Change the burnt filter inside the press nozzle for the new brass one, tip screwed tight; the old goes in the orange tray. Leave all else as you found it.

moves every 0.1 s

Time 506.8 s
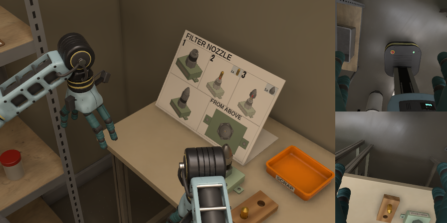C540 R514691378500600500418500558112t519434631i519566631m481566631r481434631e514659305 L450673442500600500582500442112t519566631i519434631m481434631r481566631e391655409

R499499499 L499500499
R499498499 L499498499
R499493499e500493501 L499493499e501494501
R499486500e500486501 L498486499e501487501
R499477500e500478502 L498478499e501479501
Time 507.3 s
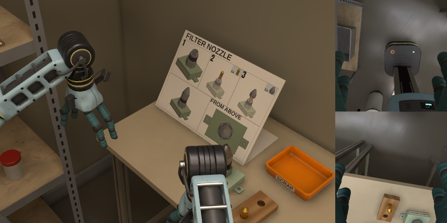C540 R514689378500600500418500558112t519434631i519566631m481566631r481434631e514658305 L450671442500600500582500442112t519566631i519434631m481434631r481566631e392654409

R498470499e499474502 L498470499e505476500
R498467499e499471502 L499467500e507472496
R499466499e499470502 L499467500e507471496
R499468499e499471502 L499469499e505471497
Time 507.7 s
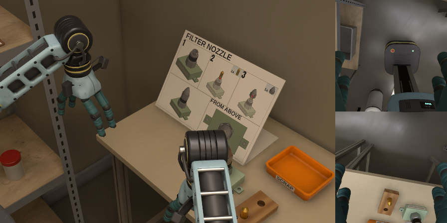C540 R514680378500600500418500558112t519434631i519566631m481566631r481434631e514649305 L450661443500600500582500442112t519566631i519434631m481434631r481566631e393645408

R499470500e500472502 L499470499e504472498
R499471500e500472501 L499471499e503472499
R499471500e500472501 L499471499e502472500
R499472499e500471501 L498471499e501472501
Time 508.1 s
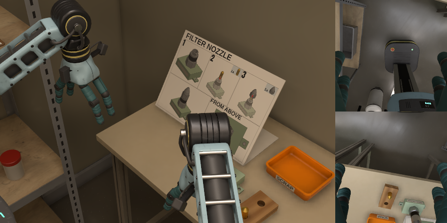C540 R514670378500600500418500558112t519434631i519566631m481566631r481434631e513640305 L450652442500600500582500442112t519566631i519434631m481434631r481566631e393636408

R499472499e500472501 L498472499e499473503
R499472499e500472501 L498472500e500473502
R499471499e500472501 L499472500e502473501
R499471500e500472501 L499471499e502472500
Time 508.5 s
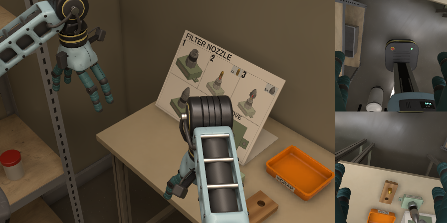C540 R514661378500600500418500558112t519434631i519566631m481566631r481434631e513631305 L450643443500600500582500442112t519566631i519434631m481434631r481566631e393627408

R499472499e500472501 L499472499e500473503
R498476499e502473500 L499476499e495473506
R498483499e502479500 L498483499e494479506
hold
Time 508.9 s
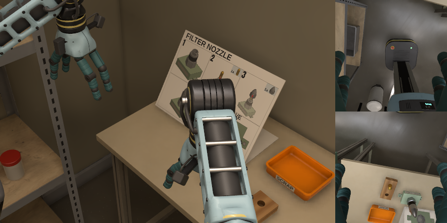C540 R514654378500600500418500558112t519434631i519566631m481566631r481434631e514622305 L450635442500600500582500442112t519566631i519434631m481434631r481566631e392618409

hold
hold
L499499499
hold
hold
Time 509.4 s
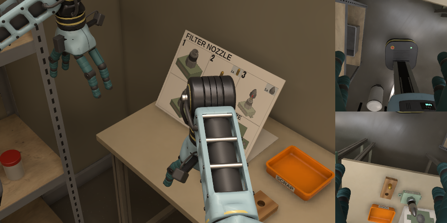C540 R514653378500600500418500558112t519434631i519566631m481566631r481434631e514621305 L450634442500600500582500442112t519566631i519434631m481434631r481566631e391617409

hold
B504500501
B511500504
B521499508
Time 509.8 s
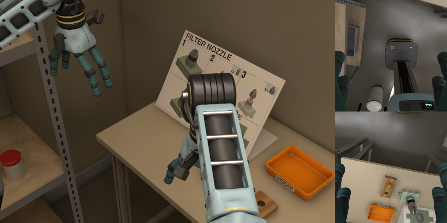C540 R515652380500600500418500557112t519434631i519566631m481566631r481434631e515621307 L450634444500600500582500443112t519566631i519434631m481434631r481566631e392617411

B530499512
B538499515
B545500517
B550500518
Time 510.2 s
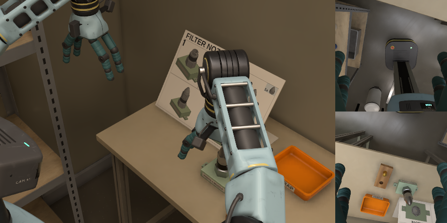C540 R523653400500600500415500553112t519434631i519566631m481566631r481434631e525621324 L455634461500600500585500447112t519566631i519434631m481434631r481566631e398617423

B553500520
B554499521
B554499520
B552499519
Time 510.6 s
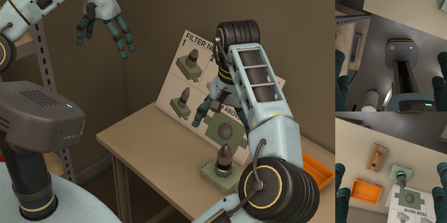C540 R532653425500600500412500548112t519434631i519566631m481566631r481434631e538621349 L460634482500600500588500452112t519566631i519434631m481434631r481566631e405617440

B548500518
B542500516
B535499513
B527499510
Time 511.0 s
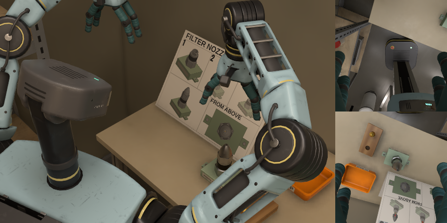C540 R537653445500600500410500544112t519434631i519566631m481566631r481434631e548621370 L463634499500600500590500456112t519566631i519434631m481434631r481566631e410617455

B518500507
B509500504
hold
hold
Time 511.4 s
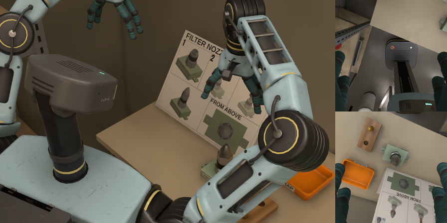C540 R538653448500600500410500543112t519434631i519566631m481566631r481434631e550621376 L463634501500600500590500457112t519566631i519434631m481434631r481566631e411616459

hold
R500500501
hold
hold
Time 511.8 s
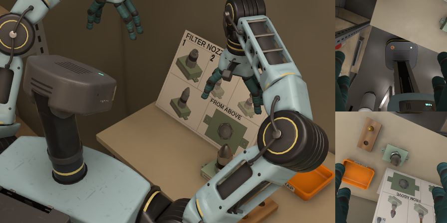C540 R538653448500600500410500543112t519434631i519566631m481566631r481434631e550621376 L463634501500600500590500457112t519566631i519434631m481434631r481566631e412617459

hold
hold
R499500499
R499504502499499500500
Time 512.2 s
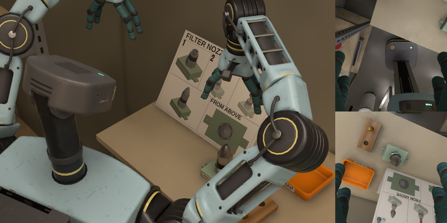C540 R538653448500600500410500543112t519434631i519566631m481566631r481434631e550621376 L463634501500600500590500457112t519566631i519434631m481434631r481566631e411617459

R500512507498497499500e505507511
R500522513498495498500e511514519
R500533518497493498500e517523527
R501543523497492498500e520532532 L499500499
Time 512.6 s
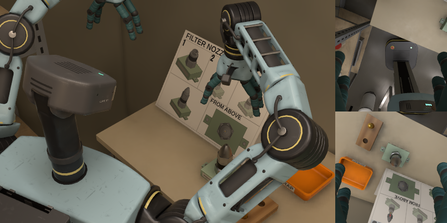C540 R538660453502600497408503538112t519434631i519566631m481566631r481434631e553624381 L463634501500600500590500457112t519566631i519434631m481434631r481566631e412617459

R501552526498491499500e523541535
R502557527499491499500e524550535
R503560525501492500500e524556531
R504559523502494501500e521558526
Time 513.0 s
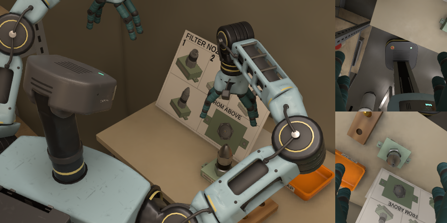C540 R539678461503600495404504529112t519434631i519566631m481566631r481434631e560638392 L463634502500600500590500457112t519566631i519434631m481434631r481566631e411617459

R506557519503497502500e518559521
R507551515504499502500e515556514
R508544511504501502500e512550508
R507535507e508540504
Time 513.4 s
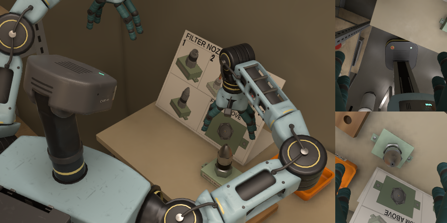C540 R542694467501600498404501528112t519434631i519566631m481566631r481434631e566656397 L464634501500600500590500457112t519566631i519434631m481434631r481566631e411617459

R506524504502502501500e505529502
R503514502e502517502
Re501507500
hold
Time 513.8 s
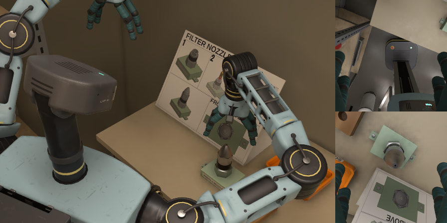C540 R543699468500600500404500529112t519434631i519566631m481566631r481434631e567663397 L464634501500600500590500457112t519566631i519434631m481434631r481566631e411617459

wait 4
R498499499
R498498498
hold
hold
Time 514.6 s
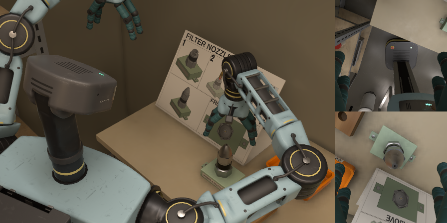C540 R543699467500600500404500529112t519434631i519566631m481566631r481434631e567663397 L463634501500600500590500457112t519566631i519434631m481434631r481566631e412617459

hold
R497508498t500502500i500498500m500498500r500502500
R495518497t500512500i500488500m500488500r500512500
R494532497500501500500
R494542497t500511500i500489500m500489500r500511500
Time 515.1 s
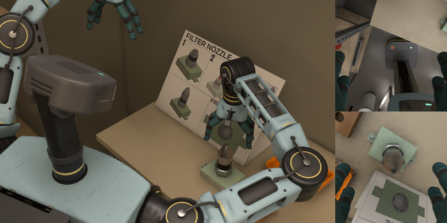C540 R542704467500600500404500529098t519443632i519557632m481557632r481443632e567665397 L463634501500600500590500457112t519566631i519434631m481434631r481566631e412617459

R495547497t500511499i500490499m500490499r500510499
R496545497t500511500i500489500m500489500r500511500
R498535498501500500500t500511500i500489500m500489500r500511500
R499523499t500512500i500488500m500488500r500512500
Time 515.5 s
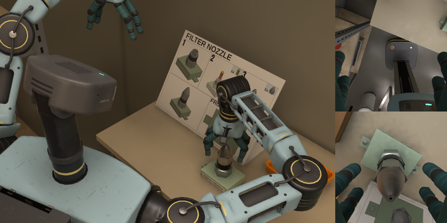C540 R541717467500600499405500530077t519455631i519547631m481547631r481453631e568670396 L464634501500600500590500457112t519566631i519434631m481434631r481566631e412617459

R499512499t500512500i500489500m500489500r500511500
R499505499t500512500i500489500m500489500r500511500
Rt500505500i500489500m500489500r500511500
Rt500505500i500495500m500495500r500505500
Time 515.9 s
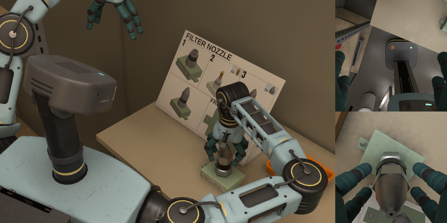C540 R541721466500600500405500530048t519469631i519534631m481534631r481466631e569672395 L463634501500600500590500457112t519566631i519434631m481434631r481566631e411617459

Rt500505500i500495500m500495500r500505500
Rt500505500i500494500m500494500r500506500
Rt500505500
Rt500505500i500494500m500494500r500506500
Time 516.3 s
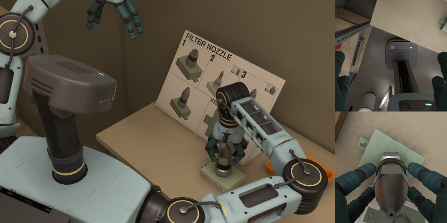C540 R541721466500600500405500530037t519474631i519527632m481527632r481473632e569672395 L463634501500600500590500457112t519566631i519434631m481434631r481566631e412617459

Rt500506500i500494500m500494500r500506500
Rt500506500i500494500m500494500r500506500
Rt500506500i500494500m500494500r500506500
Rt500506500i500494500m500494500r500506500
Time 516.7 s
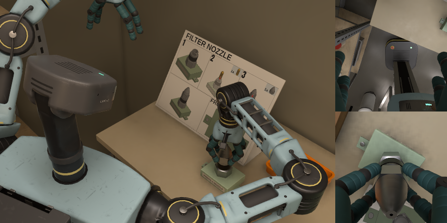C540 R541721466500600500405500530025t519480631i519521632m481521632r481479632e569672395 L464634501500600500590500457112t519566631i519434631m481434631r481566631e412617459

Rt500500499i500494500m500498500r500506500
Rt500507497i500490496m500489496r500510496
Rt500518492i500474488m500473488r500526488
Rt500528486i500461476m500460476r500539476
hold
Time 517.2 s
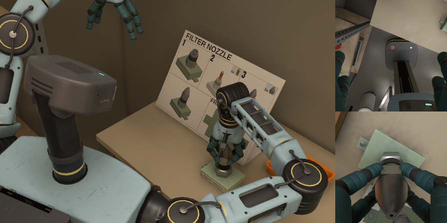C540 R541721466500600500404500530019t519483630i519518631m481518631r481482631e569672395 L464634501500600500590500457112t519566631i519434631m481434631r481566631e412617459

Rt500524488i500465479m500464479r500535479
Rt499526487i500462476m500461476r500538476
Rt499527486i500460474m500460474r500540474
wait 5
R498498499
hold
hold
R498498499500491500500
R498498499500479500500
R498498499500460500500
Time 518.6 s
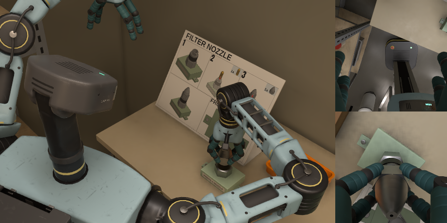C540 R541721466500600500402500518018t519484630i519518631m481518631r481482631e569672395 L464634501500600500590500457112t519566631i519434631m481434631r481566631e411617459

R498498499500444500500
R498497499500432500500
R498497499500427499500
R498498499500425499500e499497501
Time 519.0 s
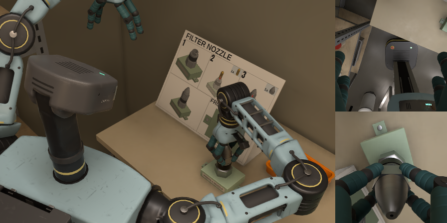C540 R541721467499600500414500449018t519483630i519518631m481518631r481482631e569672395 L464634501500600500590500457112t519566631i519434631m481434631r481566631e411617459

R498498499500425499500
R498498499500425500500
R498498499500425500500
R498498499500425500500
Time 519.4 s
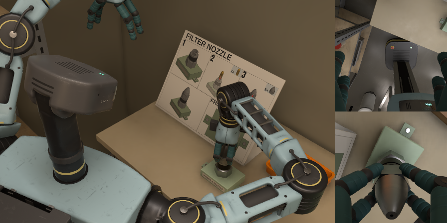C540 R541721467500600500478500402018t519483630i519518631m481518631r481482631e568672395 L464634501500600500590500457112t519566631i519434631m481434631r481566631e411617459

R498498499500426500500
R498498499500426500500
R498498499501426500500
R498498499501425500500
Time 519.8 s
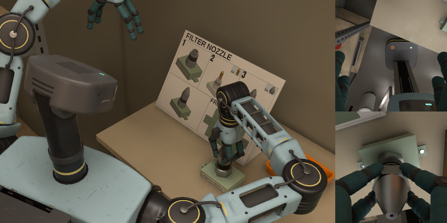C540 R541721467500600500556500417018t519483630i519518631m481518631r481482631e568672395 L464634501500600500590500457112t519566631i519434631m481434631r481566631e411617459

R499498499501425500500e499497501
R499498499500425500500
R499498499500426500500
R499498499500426500500
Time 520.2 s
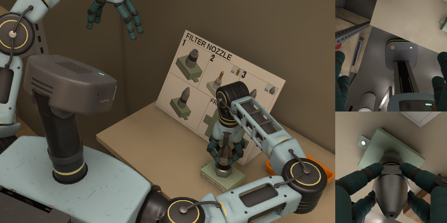C540 R541721467500600499599500485018t519483630i519518631m481518631r481482631e568672395 L464634501500600500590500457112t519566631i519434631m481434631r481566631e411617459

R499498499501426500500t499526487i501460473m501460474r501540473
R499498499501426500500
R499498499500426500500
R499498499500426500500
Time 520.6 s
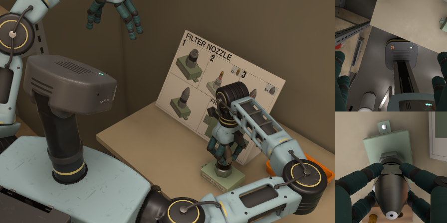C540 R541721467500600500579500561018t519483630i519518631m481518631r481482631e568672395 L463634501500600500590500457112t519566631i519434631m481434631r481566631e411617459

R499498499500427500500
R499498499500431500500e500499501
R499498499500439500500t499520491i501468482m501468482r501532482
R499498499500457500500t500507498i500488496m500488496r500512496
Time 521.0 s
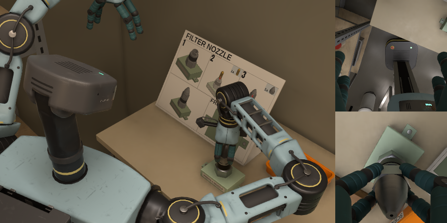C540 R541721466500600500525500597018t519483630i519518631m481518631r481482631e568672395 L464634501500600500590500457112t519566631i519434631m481434631r481566631e411617459

R499498499500476500500t500499500i500501500m500501500r500499500
Rt500497500i500503500m500503500r500497500
Rt500495500i500504500m500505500r500495500
Rt499490500i500509499m500509499r500491499
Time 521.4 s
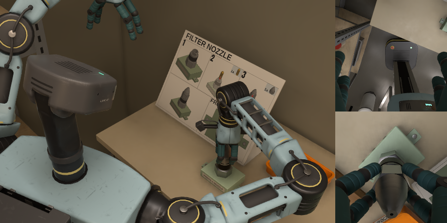C540 R541721466500600500504500600027t519479630i519522631m481522631r481478631e569672395 L463634501500600500590500457112t519566631i519434631m481434631r481566631e411617459

Rt499490500i500509499m500509499
Rt499494501i500505500m500505500r500495500
Rt500499500
hold
R499499499500504500500t500501500
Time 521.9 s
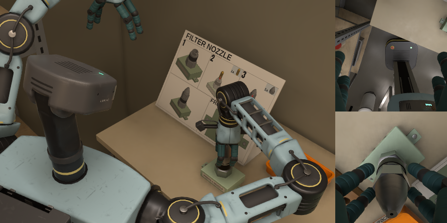C540 R541721466500600500504500600040t519472631i519528631m481529631r481472631e569672395 L463634501500600500590500457112t519566631i519434631m481434631r481566631e411617459

R499499499500523500500
R499499499500546500500
R499499500500563500500
R499499500500571500500e500499502
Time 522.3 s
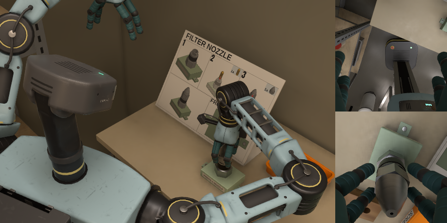C540 R541721467500600500550500587040t519472631i519528631m481528631r481472631e568672395 L463634501500600500590500457112t519566631i519434631m481434631r481566631e411617459

R499499499500574500500
R499499499500575500500
R499499499500576500500
R499499499500576500500e501499501
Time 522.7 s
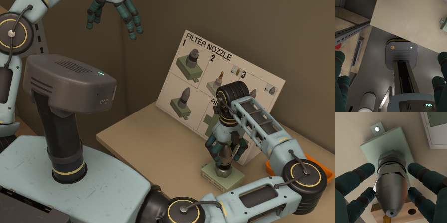C540 R541721466500600500597500522040t519472631i519528631m481528631r481472631e568672395 L463634501500600500590500457112t519566631i519434631m481434631r481566631e411616459

R499499499500576500500
R499499499500576500500
R499499499500576499500
R499499499500576499500
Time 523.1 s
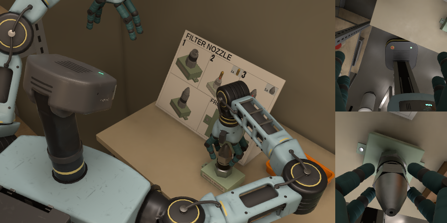C540 R541720466500600500582500443040t519472631i519528631m481528631r481472631e568672395 L463634501500600500590500457112t519566631i519434631m481434631r481566631e411616459

R499499499500576500500e498496501
R499499500500576500500
R499499500500576500500
R499499499500576500500
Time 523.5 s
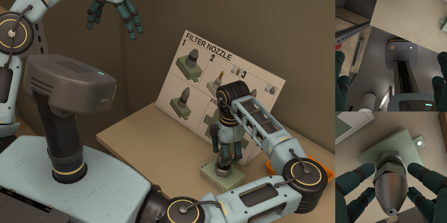C540 R541720467500600500512500401040t519472631i519528631m481528631r481472631e568671395 L463634501500600500590500457112t519566631i519434631m481434631r481566631e411616459

R499499499500575500500
R499499499500576500500
R499499499500576500500
R499499499500576500500
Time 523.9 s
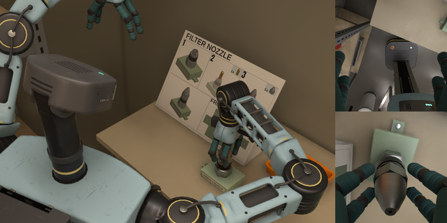C540 R541720466500600500435500424040t519472631i519528631m481528631r481472631e569672395 L463634501500600500590500457112t519566631i519434631m481434631r481566631e411616459

R499499499500576500500
R499499499500575500500e498497503
R499499500500575500500
R499499500500574500500t500505500i500495500m500495500r500505500
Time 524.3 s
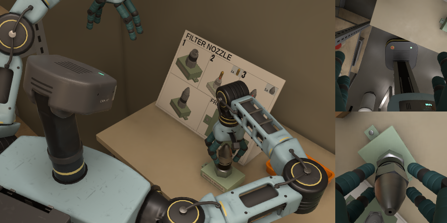C540 R541720466500600500400500497040t519472631i519528631m481528631r481472631e569671395 L463634501500600500590500457112t519566631i519434631m481434631r481566631e411617459

R499500500500566501500
R499500499500555501500t500505500i500495500m500495500r500505500
R499500499500536500500t500505500i500495500m500495500r500505500
R499499499500520500500t500505500i500495500m500495500r500505500
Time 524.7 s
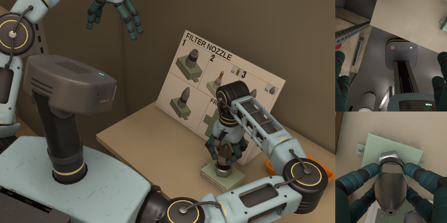C540 R541720466500600500414500551027t519479631i519522631m481522631r481478631e569671395 L464634501500600500590500457112t519566631i519434631m481434631r481566631e411617459

Rt500505500i500495500m500495500r500505500
Rt500499500i500495500m500495500r500502500
Rt500501500i500499500m500499500
Rt500512496i500483494m500483494r500517494
Rt500523490i500469484m500470484r500532484
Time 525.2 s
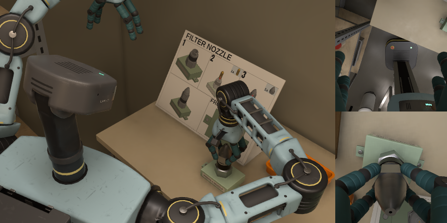C540 R541720467500600500417500555024t519479631i519520632m481520631r481479631e569671395 L463634501500600500590500457112t519566631i519434631m481434631r481566631e411617459

Rm500470484r500532484
R499499499500489500500m500471485
R500499499500471500500
R500499499500451500500
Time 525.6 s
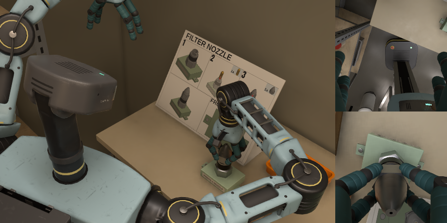C540 R541720466500600500411500546019t519483630i519518631m481518630r481481631e569671395 L464634501500600500590500457112t519566631i519434631m481434631r481566631e411617459

R500498499500437500500t499519492
R500498499500429499500t499522490i500467481m500468482r500533481e499498502
R500499499500426499500t499524488i500464478m500464479r500537478
R500499499500425499500t500526486i500461474m500461475r500540475
